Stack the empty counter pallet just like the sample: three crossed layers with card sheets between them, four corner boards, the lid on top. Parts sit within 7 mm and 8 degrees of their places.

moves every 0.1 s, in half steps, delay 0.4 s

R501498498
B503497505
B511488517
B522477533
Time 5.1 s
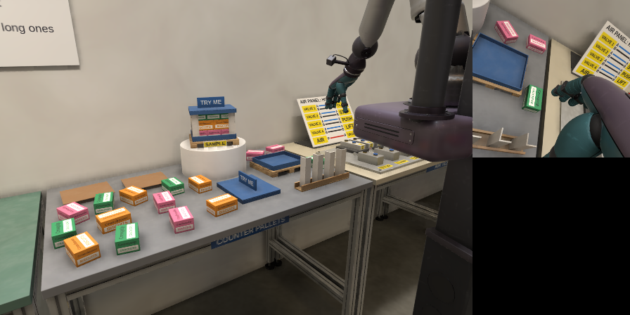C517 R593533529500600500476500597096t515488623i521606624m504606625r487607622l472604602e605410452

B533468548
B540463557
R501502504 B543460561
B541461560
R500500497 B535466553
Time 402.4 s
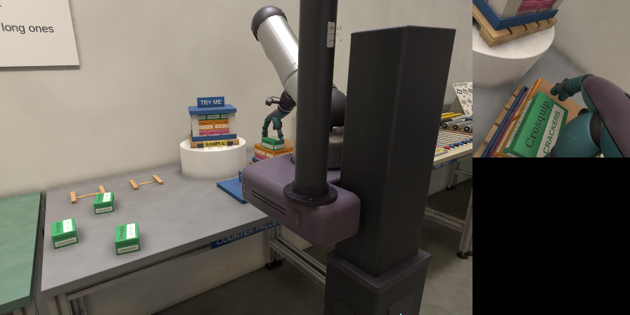C517 R539567564500600501449500586096t515487623i524606624m506607625r490540566l479539559e524465475

R467472388500502500500
R459484381
R450494381497502501500e500440412
R436500391497502501500
R422504398497504501500
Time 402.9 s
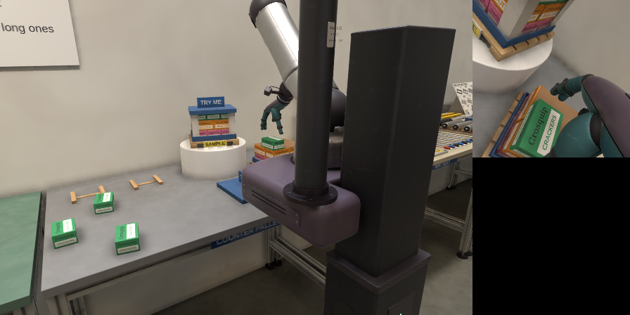C517 R535556554500600501449499586096t515487623i524606624m506607625r490540566l479539559e522454463

R411510411
R403514419498504499500
R400516428500504500500
R398518432500504500500
R395518435500504500500e474494457
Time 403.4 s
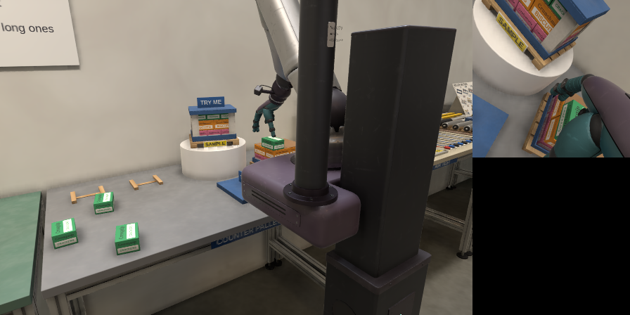C517 R523556532500600501451499587096t515487623i524606624m506607625r490540566l479539559e521444446

R391518438500504500500
R391518439500504500500
R391518439500504500500
R392518440498504499500
R391518439499506502500e487504490
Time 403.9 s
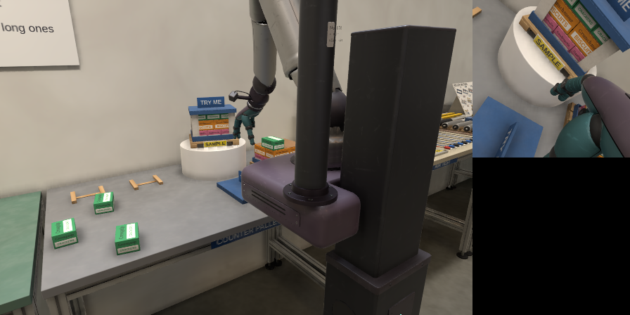C517 R502559518500600500454500589096t515487623i524606624m506607625r490540566l479539559e517442436

R392516442e504502510
R390516441500506500500
R391514444500504500500
R390514446500504500500
R387516449500504500500
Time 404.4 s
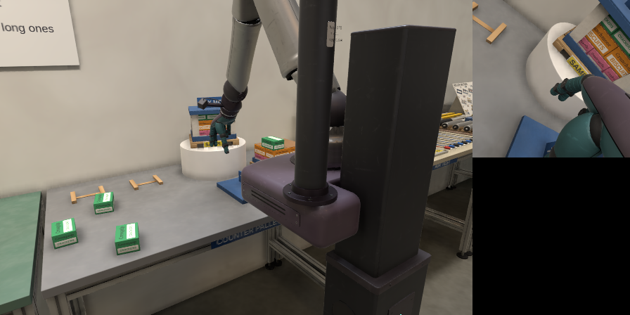C517 R479563507500600500457500590096t515487623i524606624m506607625r490540566l479539559e513442432

R382516455499504502500
R380518461499506502500
R380514467
R380514472500504500500
R380512476500504500500
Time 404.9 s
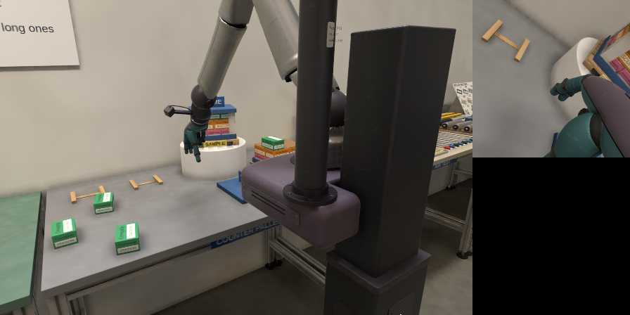C517 R456566496500600500460500591096t515487623i524606624m506607625r490540566l479539559e508446435

R381514479500504500500
R379516480499504502500
R378516482499504502500
R380516483e435570517
R378516482
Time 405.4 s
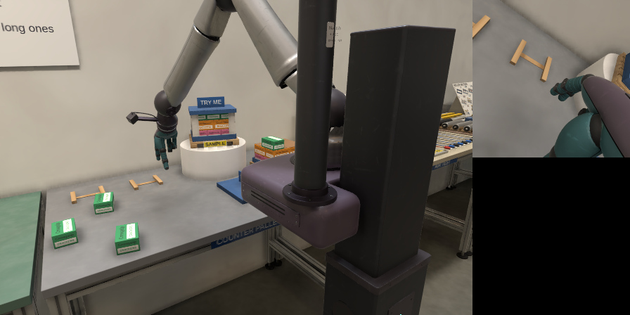C517 R429570491500600500463500593096t515487623i524606624m506607625r490540566l479539559e496454438

R378516482502504501500
R380518483
R385520480
R403532485499502502500
R425544489
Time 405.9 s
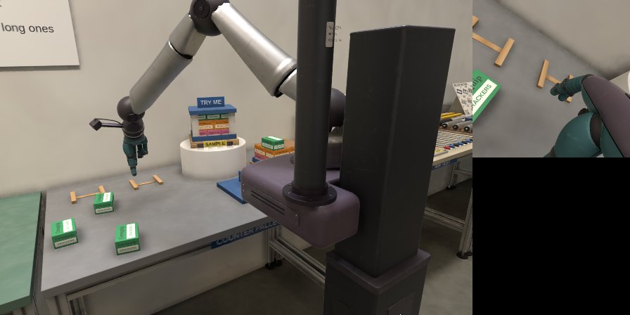C517 R406573488500600499465501594096t515487623i524606624m506607625r490540566l479539559e483468441

R451554493
R475552497
R493544497
R501532498
R503520499
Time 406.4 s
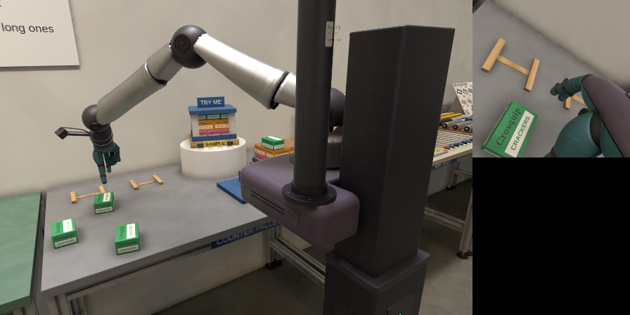C517 R385580485500600499466501594096t515487623i524606624m506607625r490540566l479539559e472487441

hold
hold
hold
hold
hold
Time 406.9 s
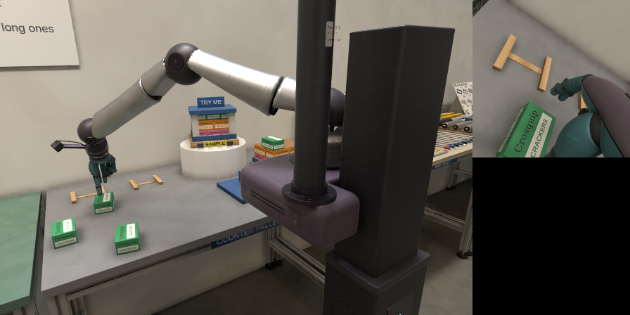C517 R383588485500600499466501594096t515487623i524606624m506607625r490540566l479539559e470492440

hold
R506498500
hold
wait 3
R503502499
R503508499
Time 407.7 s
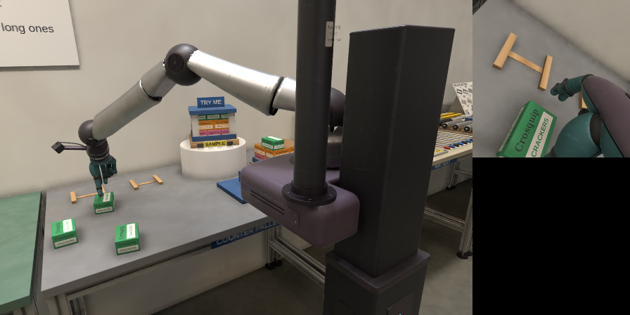C517 R383588485500600499466500594096t515487623i524606624m506607625r490540566l479539559e470492440

R503518499
R503524497
R503528497e494526504
R503530497
R503530499
R503528499
R503522499502500501500
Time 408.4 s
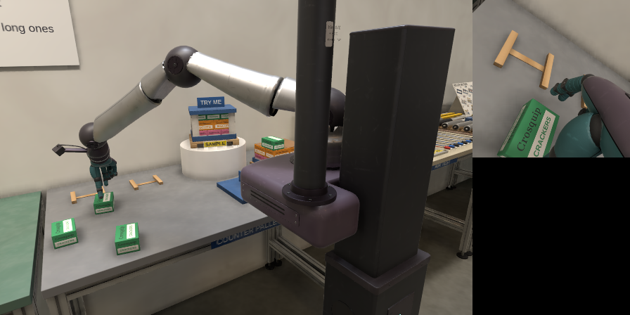C517 R383591485500600499466500594096t515487623i524606624m506607625r490540566l479539559e469494440

R503518499
hold
R504504501500500500500
hold
hold
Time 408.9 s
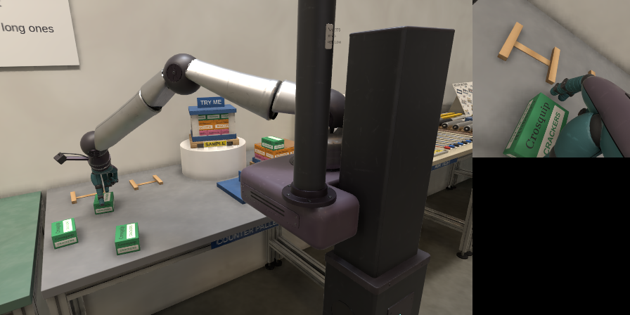C517 R383597485500600500466500594096t515487623i524606624m506607625r490540566l479539559e468498440

R503498499
hold
Rt500505501i500491501m500495500
hold
Rt500505501i500492501m500495500
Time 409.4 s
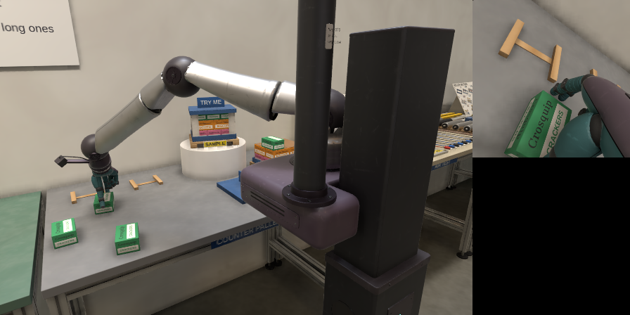C517 R383598485500600500466500594096t515487623i524606624m506607625r490540566l479539559e468499441

Rt500506500i500494500m500495500
Rt500506500i500494500m500495500
Rt500501500i501500500m500495500
Rm500495500
Rm500495500
Ri499500500m501500500
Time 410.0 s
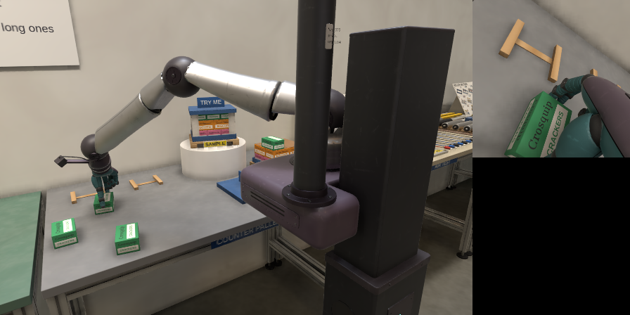C517 R383598485500600500466500594086t515495624i524594625m506598625r490540566l479539559e468499441

Rt500507501i499497500m500499500
Rt500512502i499494501m500497500r500501498l500500498
Rt500515502i500493501m500494500r500500497
Rr500500497l501500497
Rt500512501i500493501m500493500r500500497
Rr500500497l501501498
Rr500500497l500500498
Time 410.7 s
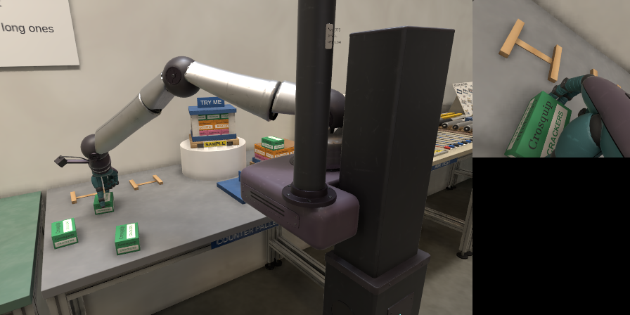C517 R383598485500600500466500594083t515497625i524595625m506595625r490541564l479539558e468499441

hold
R503492499r500501497l500500498
R503486499
R503472499
R503460499r499501498l500501498
R503440499
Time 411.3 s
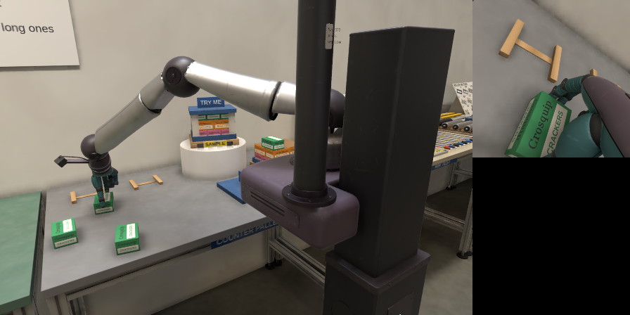C517 R383598485500600500466500594082t515497624i524594626m506595625r490540559l479540554e468499440

R504424500
R521410502r500502499l500501499
R543406504
R572416507e551398507
R596430508
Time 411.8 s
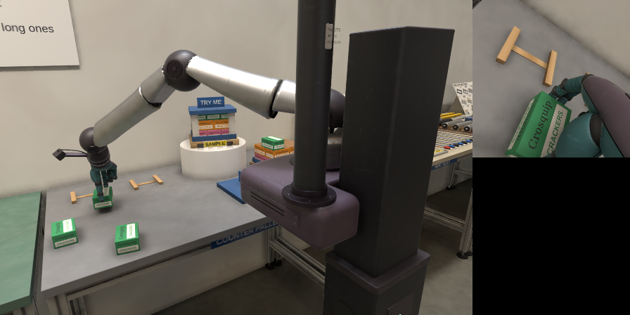C517 R383590485500600500466500594082t515497624i524594626m506595625r490542556l478541551e470493440

R610446509500498500500
R620458511
R625466511
R630472513501498498500
R630476513t501512502
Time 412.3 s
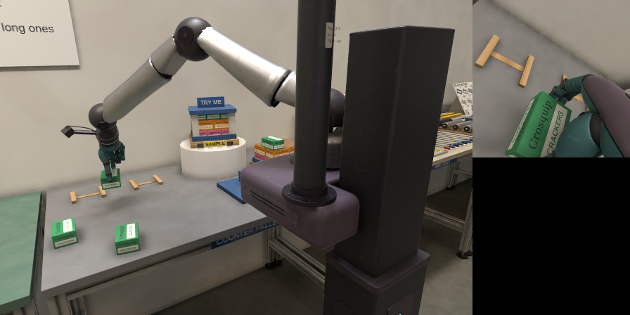C517 R396575486500600500466500594082t515497624i524594626m506595625r490543556l478542551e480473440

R629478512499496497500e568434492
R626480513
R624480513498496499500
R624480513
R624476513500496500500
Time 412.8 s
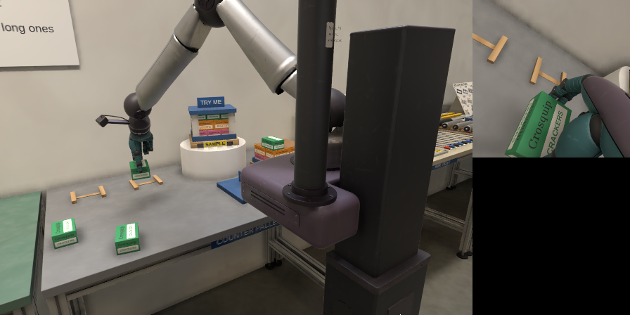C517 R421569488500600501464499593082t515497625i524594626m506595625r490543556l478542551e493456437

R622476518
R622476525e567462488
R621480531500496500500
R621482537
R619482541500496500500
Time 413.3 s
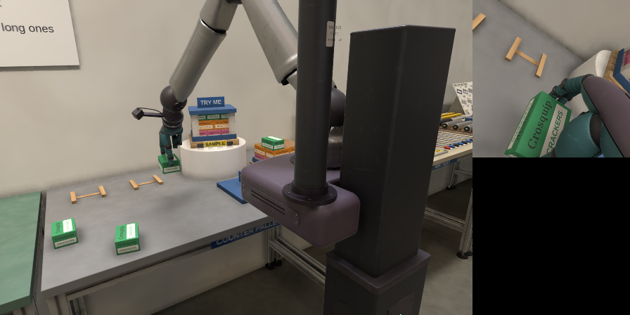C517 R446565491500600500462500593082t515497625i524594626m506595625r490543556l478542551e506446433

R614482543
R614482549501496498500
R612484553
R606486553500496500500
R597488549
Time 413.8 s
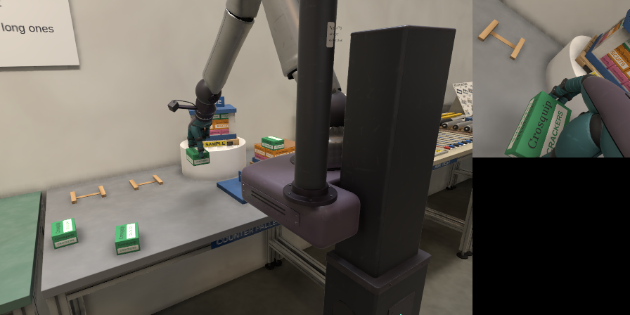C517 R469561498500600500460500592082t515497625i524594626m506595625r490543556l478542551e518440432

R589488546500496500500
R586488545
R584488544e602500541
R586488545500498500500e606506538
R587488547e607510534
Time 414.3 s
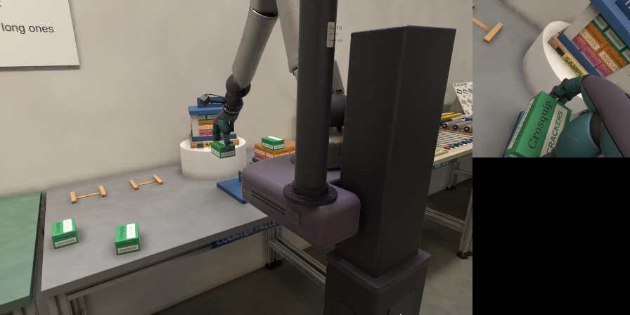C517 R490559508500600501458499591082t515497625i524594626m506595625r490543556l478542551e531438436

R590488549500496500500e610516531
R595484553
R602482558500496500500
R607480562499496502500t501511501m499494500
R609482567501496503500
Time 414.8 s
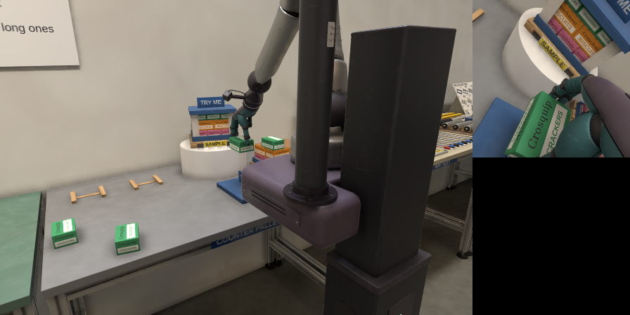C517 R506557517501600501456500590082t515497625i524594626m506595625r490543556l478542551e552439443

R605482572501496503500
R598484578
R590486587500496500500
R581490594
R572494602
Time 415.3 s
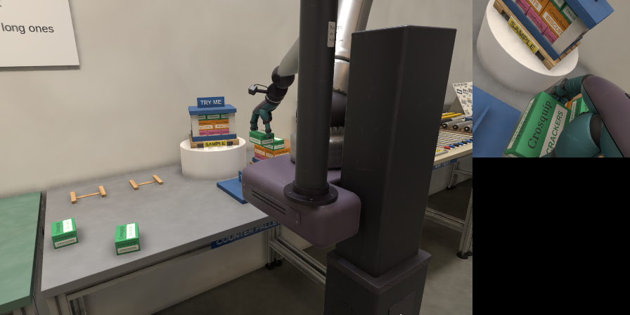C517 R527554530500600500454500589082t516497625i524594626m506594625r490543556l478542551e579447447

R561496606503498499500t499511501m500494500
R551496611503498499500
R544498612
R537506607500498500500
R533518597
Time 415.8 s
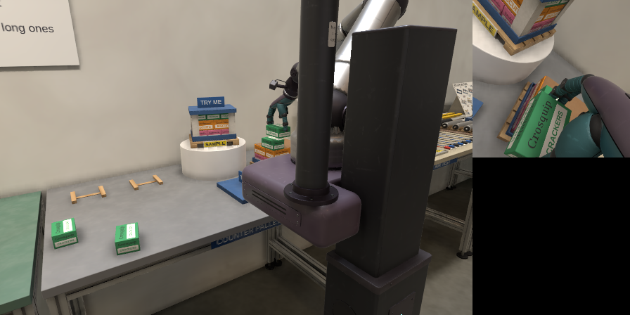C517 R544552549500600500452500588082t516497625i524594626m506594626r490543556l478542551e595462455

R524540570
R514556540
R506560517503500499500
R502552505e504532517
R500538500
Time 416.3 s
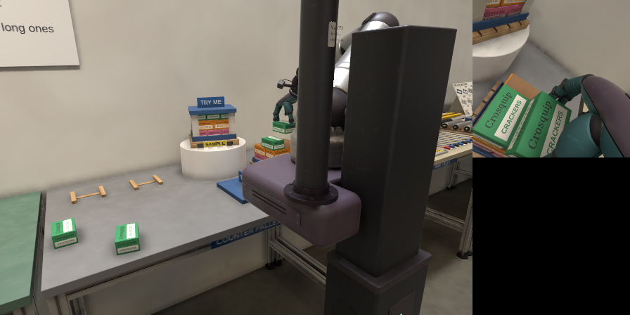C517 R552555570500600500451500587082t515497625i524594626m506594626r490543556l478542551e597477468

R499526497
R501514498
hold
hold
R499498497
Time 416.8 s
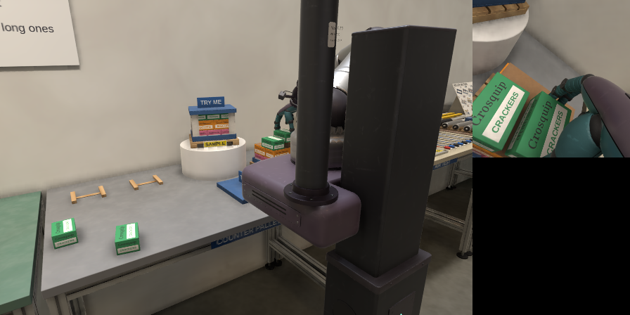C517 R552565572500600501451500587082t515497625i524594626m506594626r490543556l478542551e598483472

hold
hold
hold
hold
R496498494
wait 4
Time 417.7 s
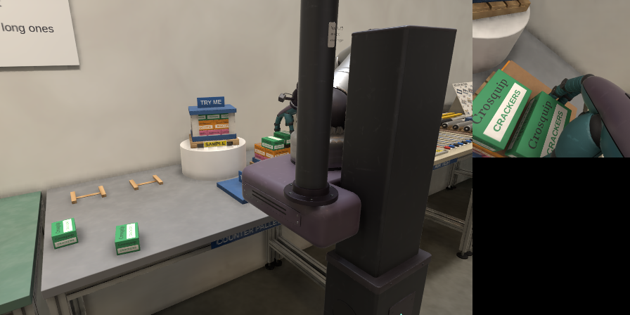C517 R552566572500600501451499587082t515497625i524594626m506594626r490543556l478542551e598484472

R497500497
R497504497499498502500
R498508495
R498510495
R496510494
R494508493
R494508493
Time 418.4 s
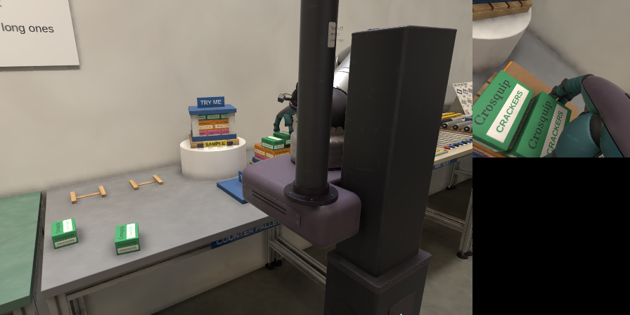C517 R552567572500600500450499587082t515497625i524594626m506594626r490543556l478542551e598484472

R496508494
hold
hold
hold
hold
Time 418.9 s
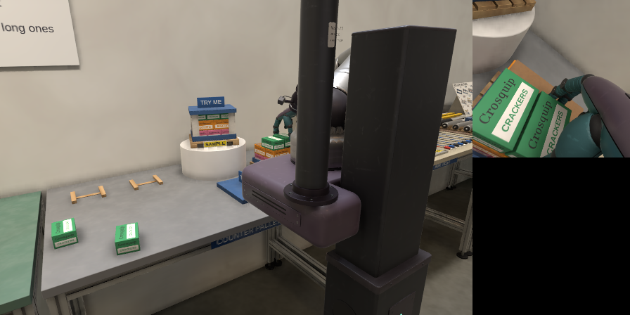C517 R551569571499600500450499587082t515497625i524594626m506594626r490543556l478542551e598485472

Rt500505501i500497500m500497500
Rt500501500i500499500m500499500
Rt500498500i500502500m500502500
Rt500496500i500504500m500505500
Rt500492499i500508500m500512500r500499502l500499501
R499498497r500496504l501497503
Ri500506499m500506500r500499505l501498505
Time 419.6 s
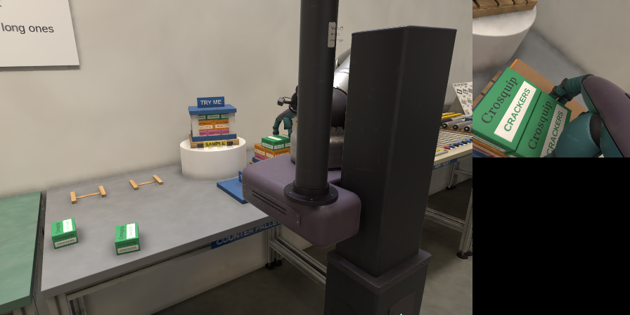C517 R551569571499600500450499587084t515496624i524594625m506595626r490543556l478542551e598485472

Rr500499503
Rr500501504l500500502
Rl500500503
Rr500501503
Rr500500502l500500503
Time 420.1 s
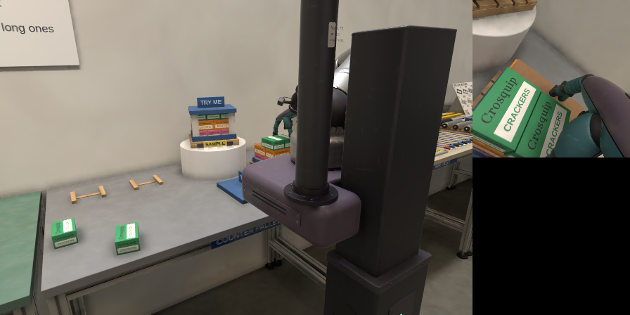C517 R551569571499600500450499587096t515488623i524604625m506607626r490541560l479539555e598485472

hold
Rr500499501
Rr500499501
hold
hold
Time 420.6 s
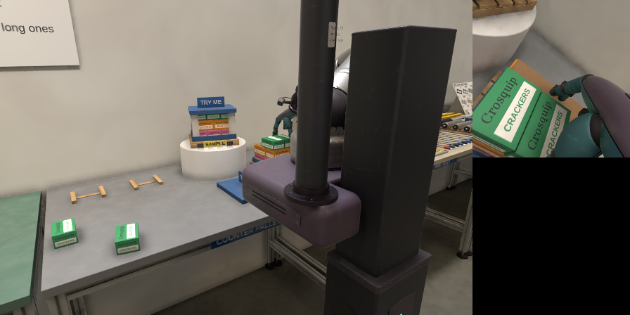C517 R551569571499600500450499587096t515488623i524604625m506607626r490541565l478539559e598485472

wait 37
R499492497
R499484497
R499474497
R499464497
R497452492
R491442484
R483440457
R475446428
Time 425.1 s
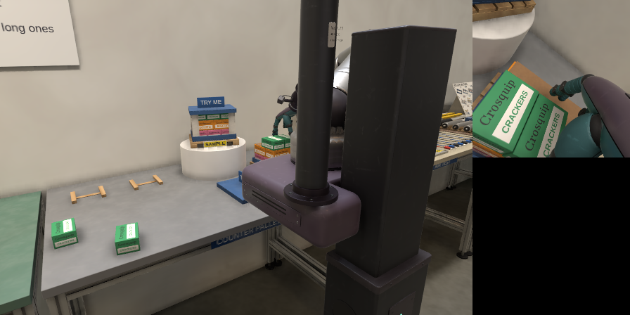C517 R551566571499600500450499587096t515488623i524604625m506607626r490540566l478539559e598483472

R468458401e505428438
R465468387
R461480381
R457486380
R443494383
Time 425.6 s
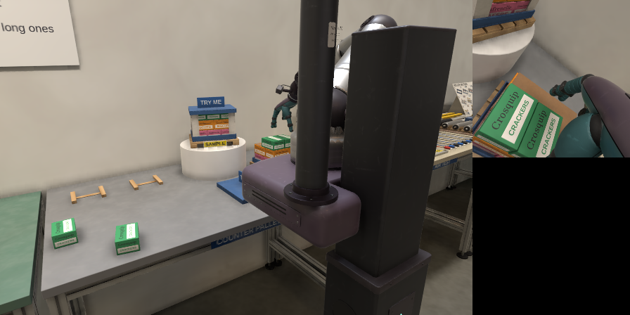C517 R547556563499600501450499587096t515488623i524604625m506607626r490540566l478539559e597472464

R430500388
R418504397
R413506405
R407508414
R403512419
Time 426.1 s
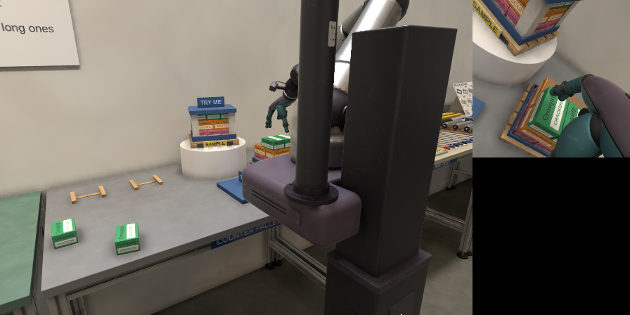C517 R537553540500600501450499587096t515488623i524604625m506607626r490540566l478539559e592456451

R402514422
R401514424498498499500
R408512429
R412510435
R420510440
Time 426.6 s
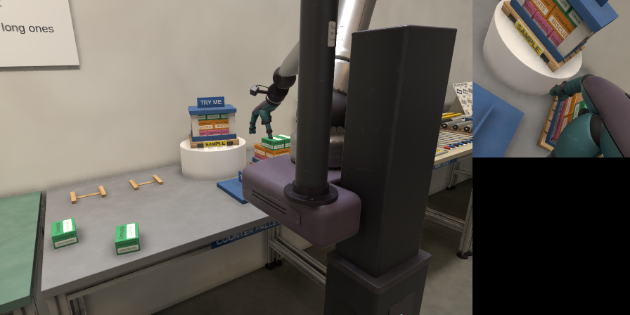C517 R518555523500600500450499587096t515488623i524604625m506607626r490540566l478539559e571444446

R423508444
R428508448
R428506448
R427508450
R426506449
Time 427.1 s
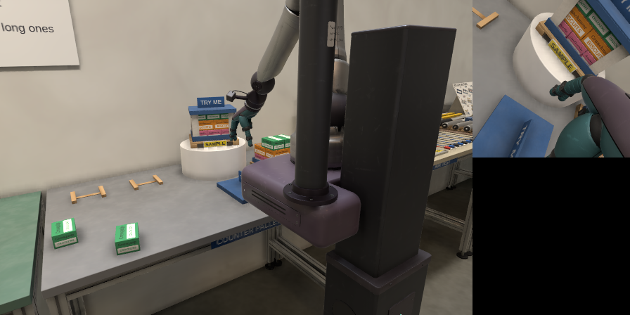C517 R500558510500600500449500586096t515488623i524604625m506607626r490540566l478539559e547438441

R423510446
R417512443
R412514439
R407514435
R402514431
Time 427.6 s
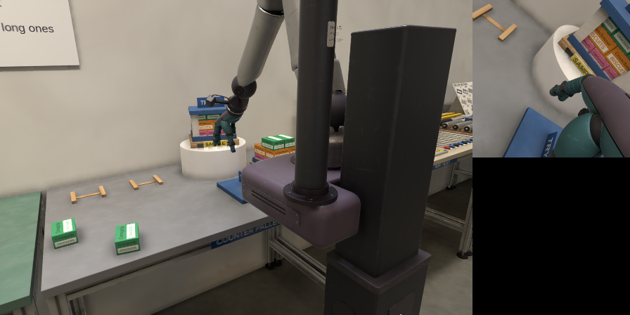C517 R485560500500600499450500586096t515488623i524604625m506607626r490540566l478539559e528437433

R400514428
R396514426
R397514425
R396514426
R394514430
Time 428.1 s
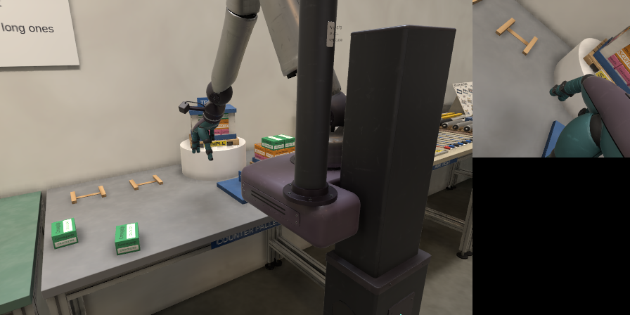C517 R466563488500600500449500586096t515488623i524604625m506607626r490540566l478539559e510441420

R392514431
R390514435
R390514435
R391514438
R393514438
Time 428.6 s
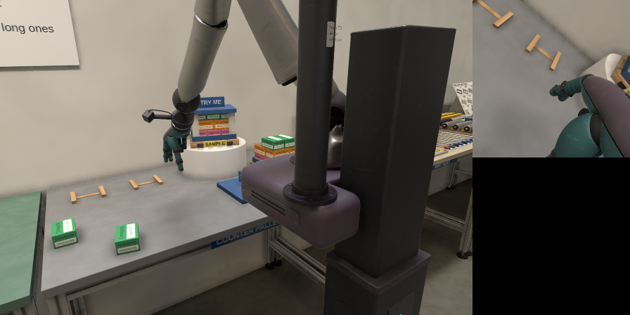C517 R444566474500600500449500586096t515488623i524604625m506607626r490540566l478539559e497448406

R393514438
R393514438
R391516438
R391516438
R391516438
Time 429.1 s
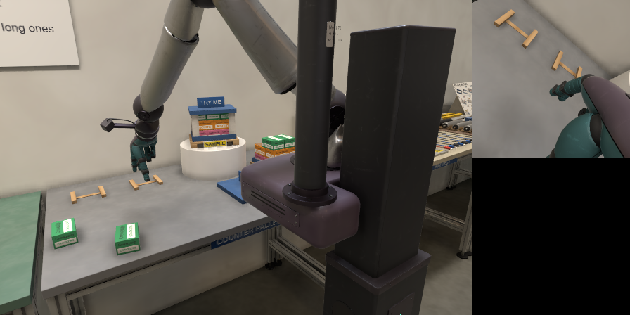C517 R419570461500600500449500586096t515488623i524604625m506607626r490540566l478539559e487458397

R390514435
R389514432
R391516433
R397522440
R410530449
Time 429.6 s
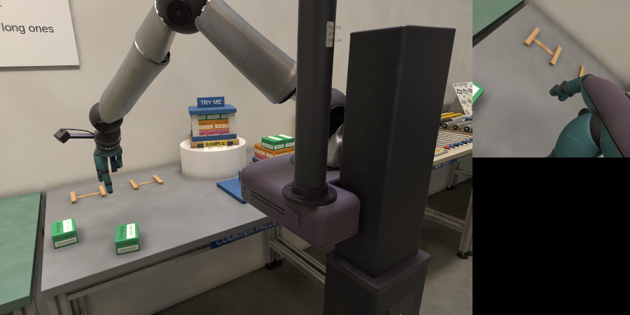C517 R396573449500600500449500586096t515488623i524604625m506607626r490540566l478539559e478469392

R430544459
R453554471
R474554483
R490546494
R498534499
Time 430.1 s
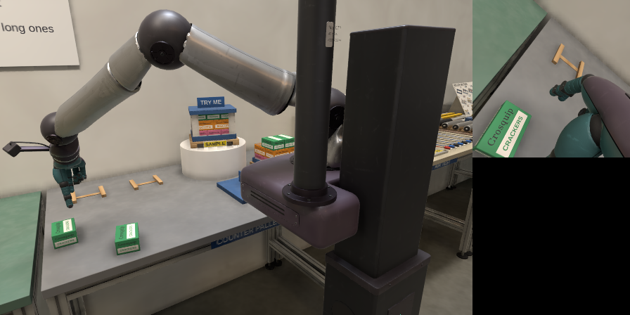C517 R377580438500600500449500586096t515488623i524604625m506607626r490540566l478539559e469485391

R503524499
hold
hold
hold
hold
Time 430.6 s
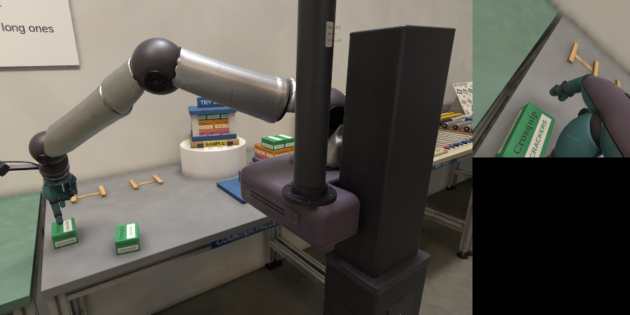C517 R374588437500600500449500586096t515488623i524604625m506607626r490540566l478539559e466493392

hold
hold
R506498502
hold
hold
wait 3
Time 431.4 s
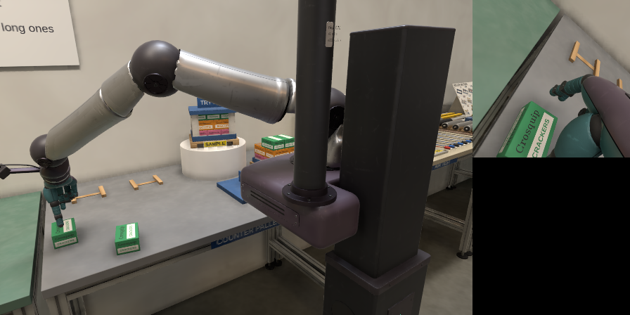C517 R375589437500600500449500586096t515488623i524604625m506607626r490540566l478539559e466494391

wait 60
R504502500
R504508500
R505516498
R503522497
R503526497
R503528497
R503528497
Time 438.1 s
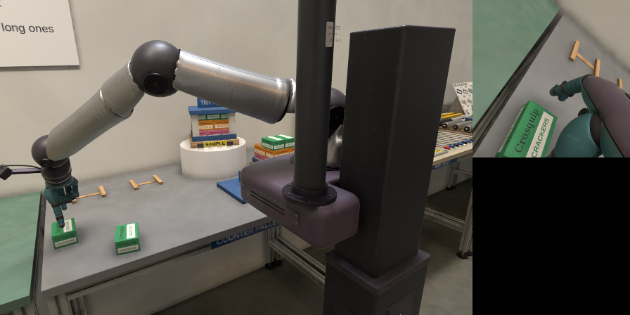C517 R375590437500600500449500586096t515488623i524604625m506607626r490540566l478539559e466494391

R505526498500498500500
R505522498
R505516498
R504510500
hold
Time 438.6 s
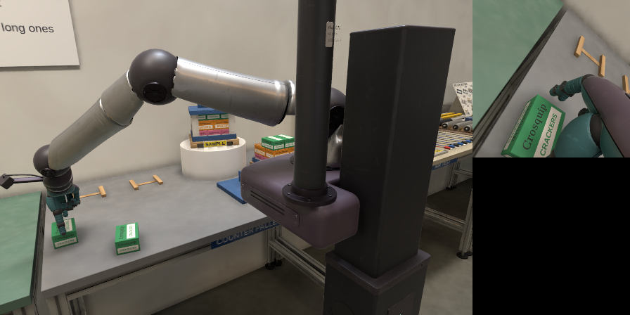C517 R375596437500600500449500586096t515488623i524604625m506607626r490540566l478539559e465498391

hold
hold
hold
Rt500510502i500495501m500495500
Ri500495501
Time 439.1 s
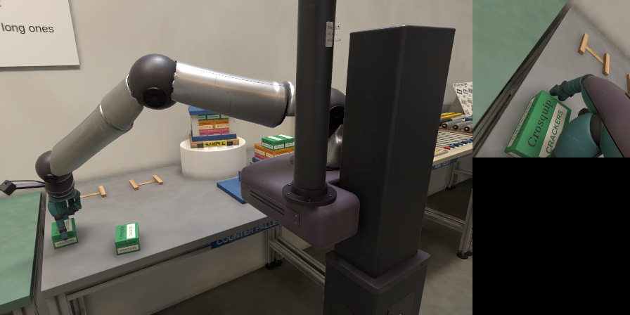C517 R375598436500600500448500586096t515488623i524604625m506607626r490540566l478539559e464499391

Rt500509501i500497500
Rt500501500i500506498m500496499
hold
Rm500495500
Rm500494500
hold
Rt500500501m500499500
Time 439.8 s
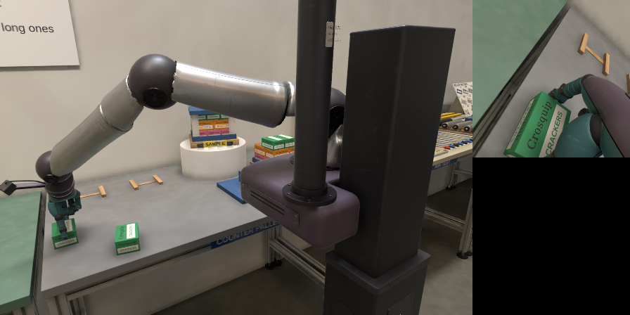C517 R375598436500600500448500586090t515495624i524599626m506600625r490540566l478539559e464499391

R503498499t500506501i500502499m500499500
Rt500512501i500499500m500497500r500500498l501500498
Rt500514501i500498500m500494500r500500497
Rm500493500r500500497l501501497
Ri500498500r500500497
